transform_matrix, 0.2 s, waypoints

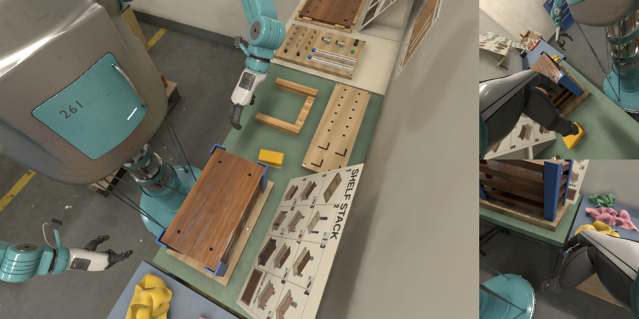R 217 -251 54, -20 46 -87, 98 13 -15, 49, tips 15 4 124, 15 92 126, 6 43 72. L 329 268 225, 0 0 -100, -11 99 0, 79, tips 16 0 125, 21 -94 126, 4 -94 125. Base. Camera 615 -79 808, -31 33 -89, 80 59 -6
right matrix: -0.042 0.979 -0.198 0.217 0.878 0.131 0.460 -0.251 0.477 -0.155 -0.865 0.054; gripper: 0.049; thumb: 0.015 0.004 0.124; index: 0.015 0.092 0.126; middle: 0.006 0.043 0.072
left matrix: -0.994 -0.111 0.002 0.329 -0.111 0.994 0.003 0.268 -0.002 0.003 -1.000 0.225; gripper: 0.079; thumb: 0.016 0.000 0.125; index: 0.021 -0.094 0.126; middle: 0.004 -0.094 0.125
base: 0.000 0.000 0.000

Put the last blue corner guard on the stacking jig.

right gripper: 0.048; thumb: 0.015 0.003 0.124
left matrix: -0.964 -0.264 0.005 0.328 -0.264 0.964 0.001 0.280 -0.005 0.000 -1.000 0.220
